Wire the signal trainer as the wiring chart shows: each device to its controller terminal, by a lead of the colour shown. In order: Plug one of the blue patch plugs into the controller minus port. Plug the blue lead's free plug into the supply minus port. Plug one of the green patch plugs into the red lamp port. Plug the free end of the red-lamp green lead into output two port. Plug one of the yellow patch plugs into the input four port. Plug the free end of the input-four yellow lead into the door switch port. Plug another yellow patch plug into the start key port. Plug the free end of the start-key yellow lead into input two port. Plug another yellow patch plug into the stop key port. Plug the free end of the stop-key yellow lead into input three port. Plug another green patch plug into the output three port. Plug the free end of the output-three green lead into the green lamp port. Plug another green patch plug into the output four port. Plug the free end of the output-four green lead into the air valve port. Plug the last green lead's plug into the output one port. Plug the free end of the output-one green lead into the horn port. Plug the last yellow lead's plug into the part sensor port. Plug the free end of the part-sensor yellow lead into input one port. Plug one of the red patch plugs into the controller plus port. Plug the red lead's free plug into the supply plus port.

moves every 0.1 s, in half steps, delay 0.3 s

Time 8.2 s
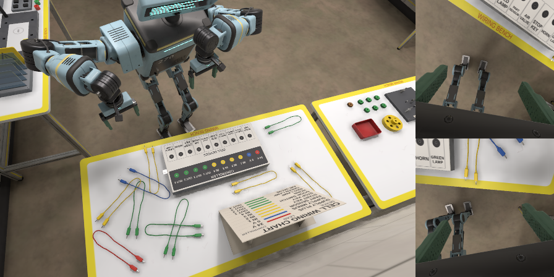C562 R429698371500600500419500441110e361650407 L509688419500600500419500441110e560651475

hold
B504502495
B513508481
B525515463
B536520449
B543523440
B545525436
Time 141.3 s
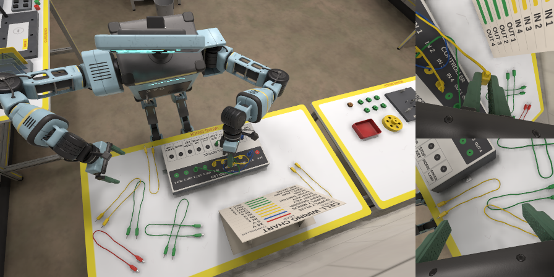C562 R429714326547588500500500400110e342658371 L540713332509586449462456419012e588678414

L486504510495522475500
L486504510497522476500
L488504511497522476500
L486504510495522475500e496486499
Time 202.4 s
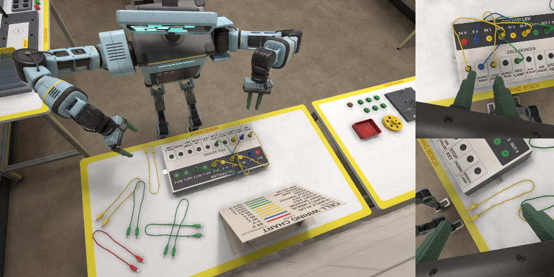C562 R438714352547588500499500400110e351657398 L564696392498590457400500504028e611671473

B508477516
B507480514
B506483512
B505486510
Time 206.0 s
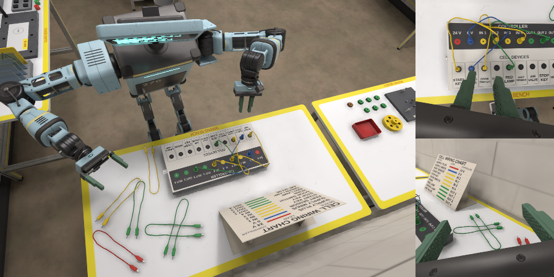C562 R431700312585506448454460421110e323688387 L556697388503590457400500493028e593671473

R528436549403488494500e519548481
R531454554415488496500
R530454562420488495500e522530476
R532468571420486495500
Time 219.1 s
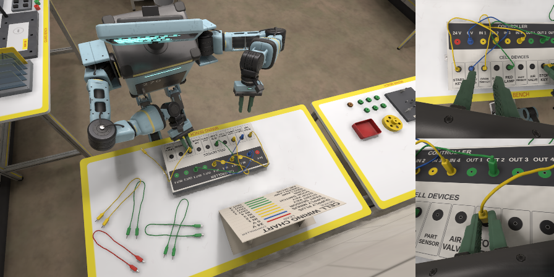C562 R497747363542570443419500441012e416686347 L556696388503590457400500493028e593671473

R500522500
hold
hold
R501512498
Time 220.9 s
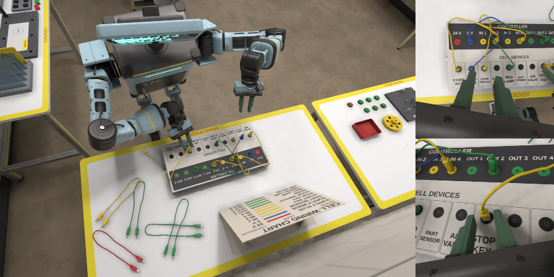C562 R496746364542570443419500441028e416686347 L556696388503590457400500493028e593671473

R469450511518504510500
R468456502525506514500
R467462498529506515500
R468464496529506515500
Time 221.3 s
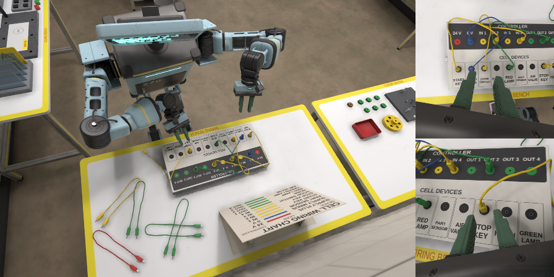C562 R490736368539575447419501442028e413681347 L556696388503590457400500493028e593671473

R468464496531506516500
R467466498531506516500
R463476497531506516500
R459484495530508518500
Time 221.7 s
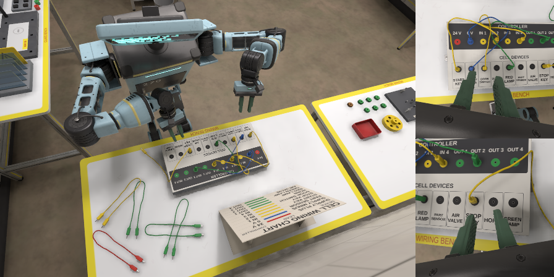C562 R483727368528589463416504446028e404674346 L556696388503590457400500493028e593671473

R457492497530508518500
R455498496529506515500
R453504495529506515500
R452508493531506516500e462512500
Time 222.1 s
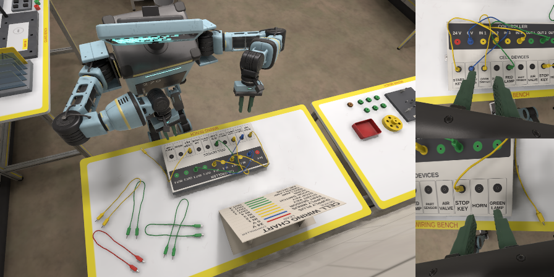C562 R475722367515598484413505452028e396673346 L556696388503590457400500493028e593671473

R450512492531506516500
R448516492529506515500
R447518494529506515500
R449516494529506515500
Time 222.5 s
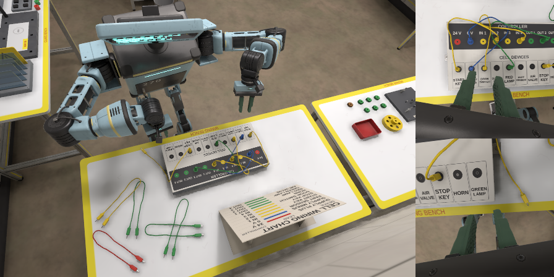C562 R464723366504600506410506457028e388675346 L556696388503590457400500493028e593670473

R449516494530506518500
R450516492530506518500
R454514492527506515500
R460510494523506514500
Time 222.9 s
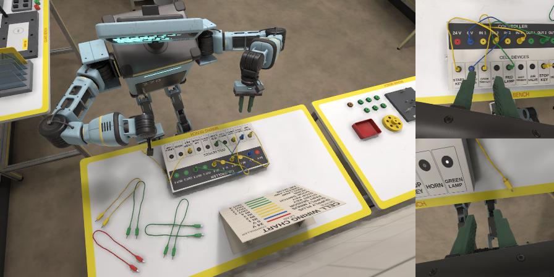C562 R453727365493596528408505462028e381680347 L556696388503590457400500493028e593670474

R466508495520504511500
R472508495516502509500
R478506495510502507500
R486504498509502505500
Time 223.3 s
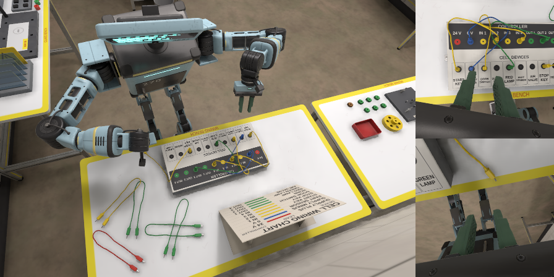C562 R443729363485587547406501467028e376685347 L556696388503590457400500493028e593670474

R492502499e496496499
hold
hold
hold
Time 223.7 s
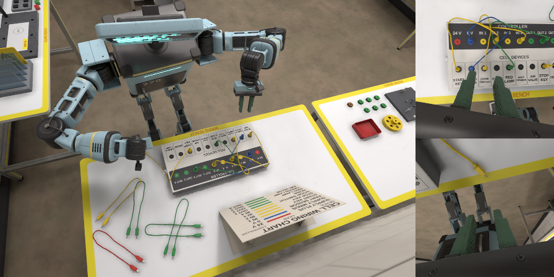C562 R439731363482582554405500468028e373686348 L556696387503590457400500493028e593671473

R500508500504498501500
R502514501505494504500
R503518499509490505500
R503522499511488506500
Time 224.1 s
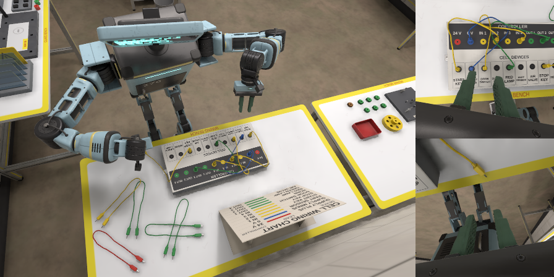C562 R439730363482582554405500468028e373686348 L556696388503590457400500493028e593671473

R503528499513486506500e531508495
R501532498515484507500e538498493
R503538497517482507500e544498493
R503544499516482509500e548506494
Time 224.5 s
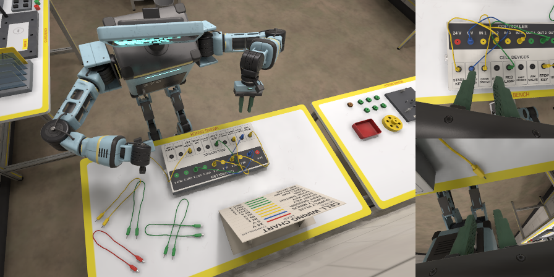C562 R440736362473576559409499459028e379689346 L556696388503590457400500493028e593671473

R503546497511486506500e544500495
R501554498507492504500e532506498
R501548498504496501500
R500538500
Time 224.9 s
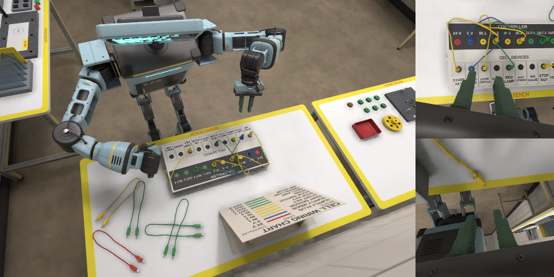C562 R440743362462568563414499449028e387689345 L556696388503590457400500493028e593670473

R497530501
R500516500
R503508499
hold
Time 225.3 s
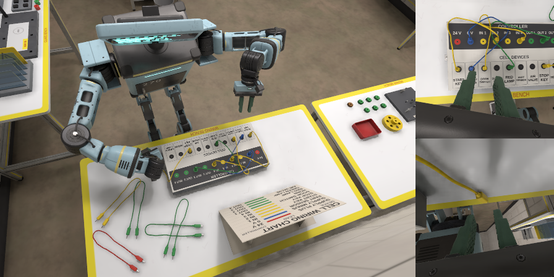C562 R440754362460566564415500447028e391693345 L556696388503590457400500493028e593671473

R500500500
hold
R499502502
R496510505500502500500
R493518510500504500500
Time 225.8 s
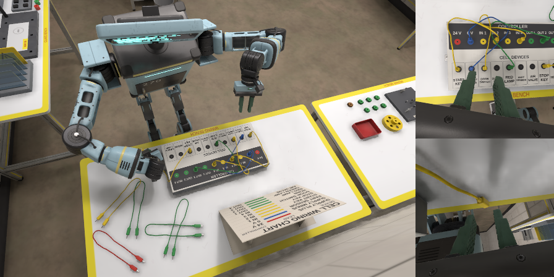C562 R440755362460566564415500447028e392693345 L556696388503590457400500493028e593670473

R489522513
R489524515500502500500
R491522514
R492516512
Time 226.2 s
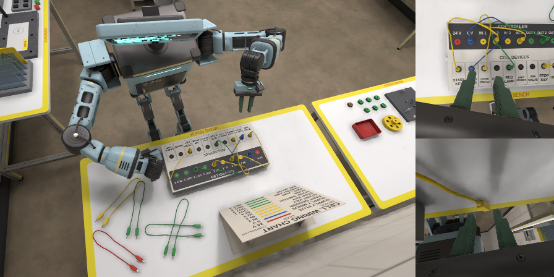C562 R439758364461566564415500448028e390695346 L556696388503590457400500493028e593670473

R495510509e498498499
R496506505
R499502502
hold
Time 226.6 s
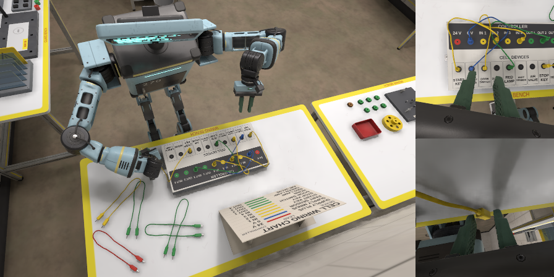C562 R437762366461566565414500449028e389697346 L556696388503590457400500493028e593670473

R500500500500500500472
hold
hold
R500502500
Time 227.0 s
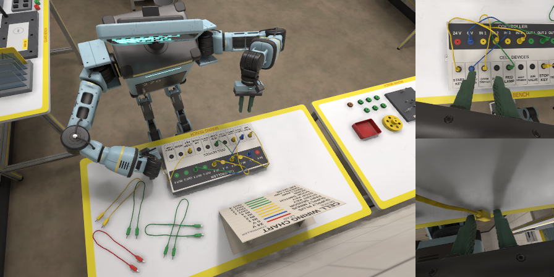C562 R437762367461566565414500449027e389696346 L556696388503590457400500493028e593671473

hold
hold
R501488498
R499474496
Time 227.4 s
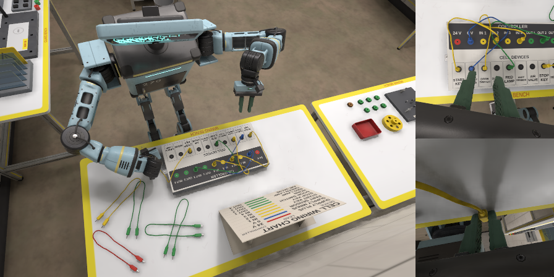C562 R437762367461566565414500449012e389696346 L556696388503590457400500493028e593671473

R501458492
R501450492
R504440489498500499500
R509432486496500499500e496460499
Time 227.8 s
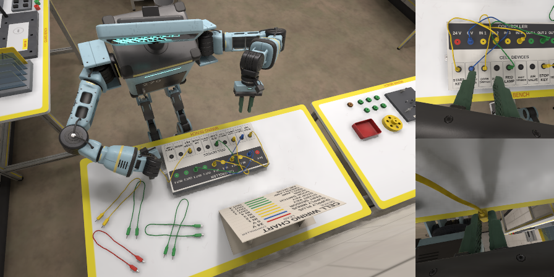C562 R437757366461566564414500449012e388694346 L556696388503590457400500493028e593671473

R522434484488498492500
R539440483478498484500
R548450482474498481500
R547462484473498481500
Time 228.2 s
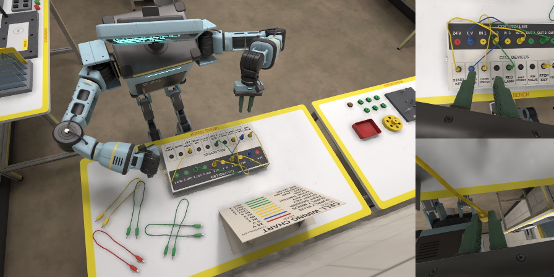C562 R439743363463570561414500448012e387686345 L556696388503590457400500493028e593671473

R549468484473498481500
R549470486473498481500e512464502
R549470484473498481500
R549470486473498481500
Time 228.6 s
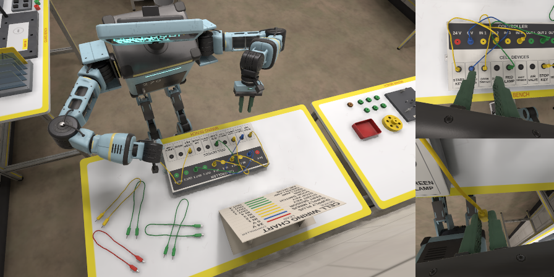C562 R448735359472584546415501447012e388680345 L556696388503590457400500493028e593671473

R549468484473498479500
R549472484473498479500
R552472483473498481500
R555472484473498481500
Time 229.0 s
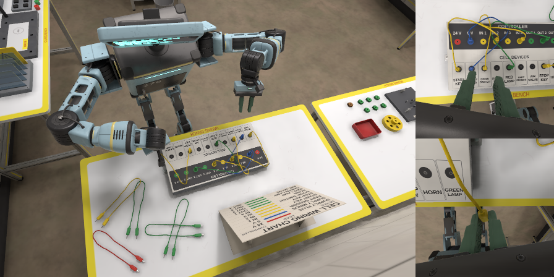C562 R459728356484595527416502445012e391673346 L556696388503590457400500493028e593672473

R561474488473498481500e523470505
R564476489473498481500
R571482489473498481500
R575490490473496481500
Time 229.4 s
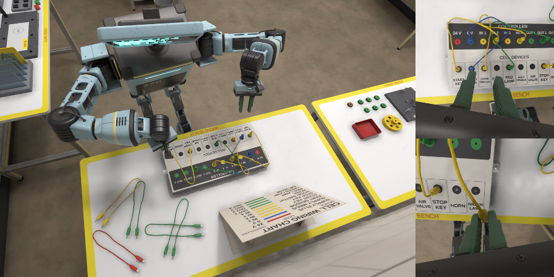C562 R473721352500600505418502443012e396666347 L556696388503590457400500493028e593671473

R583486489473496479500
R590492493473498479500
R596498495473498481500e567488515
R598502496473498481500
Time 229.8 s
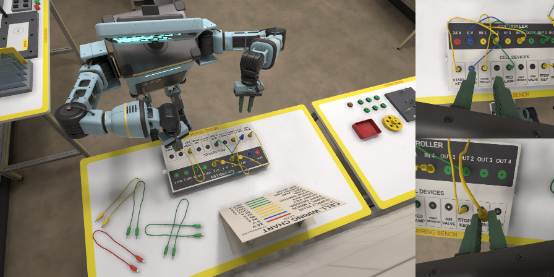C562 R487718350512598486419502441012e402663348 L556697388503590457400500493028e593670474

R602502497473498481500
R601502499473498481500
R599506498474498481500
R595514499474498481500
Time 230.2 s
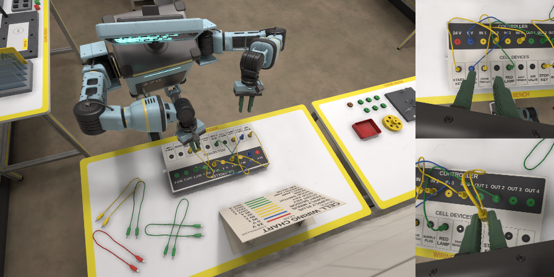C562 R508718349526591468420501439012e416661351 L556696388503590457400500493028e593670473

R580528500480498485500
R562542503487498489500
R539550504494500494500
R520554504
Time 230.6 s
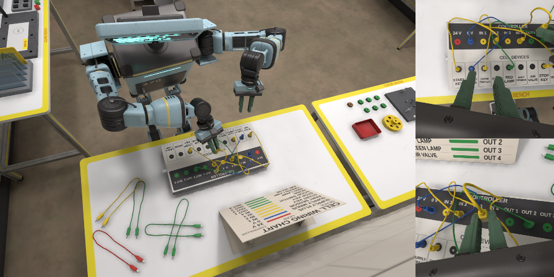C562 R529720349538579452421500438012e432663356 L556696388503590457400500493028e593670473

R510546501
R508538502
R506526502
R504516501
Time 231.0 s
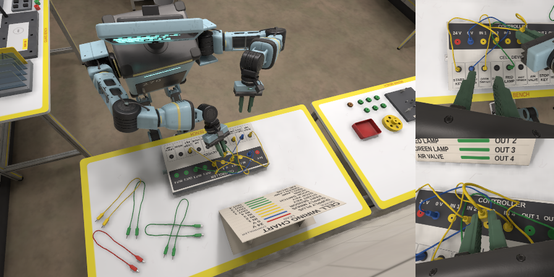C562 R537730350541576449422500438012e441670359 L556696388503590457400500493028e593670473

hold
hold
R500500500
hold
